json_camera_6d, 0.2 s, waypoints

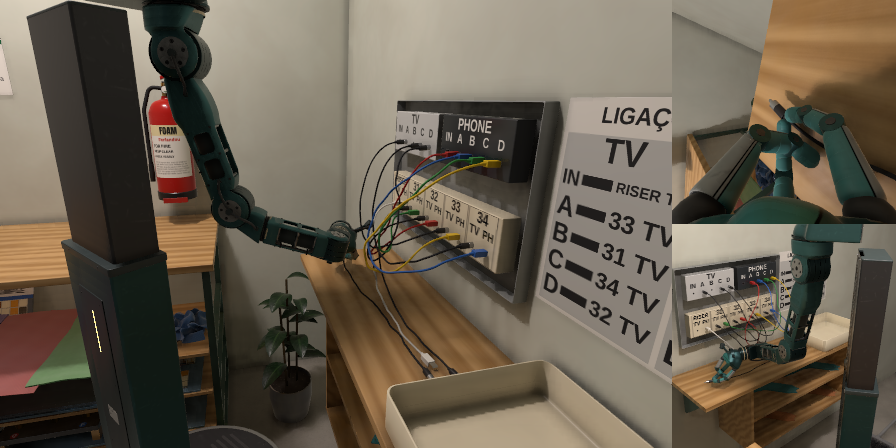R 24 91 1222, 10 42 90, -9 91 -42, 16, tips 0 29 107, 9 5 151, -8 5 151. Base. Camera 493, 1 -95 -30
{"arm": {"position": [0.024, 0.091, 1.222], "rotation": [0.991, 0.041, -0.124, -0.089, 0.905, -0.415], "gripper": 0.016, "thumb": [0.000, 0.029, 0.107], "index": [0.009, 0.005, 0.151], "middle": [-0.008, 0.005, 0.151]}, "base": [0.000, 0.000, 0.000]}

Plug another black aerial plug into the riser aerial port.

{"arm": {"position": [0.011, 0.082, 1.219], "rotation": [0.991, 0.042, -0.124, -0.090, 0.907, -0.412], "gripper": 0.001, "thumb": [0.000, 0.029, 0.105], "index": [-0.003, -0.002, 0.145], "middle": [0.004, -0.002, 0.144]}, "base": [0.000, 0.000, 0.000]}
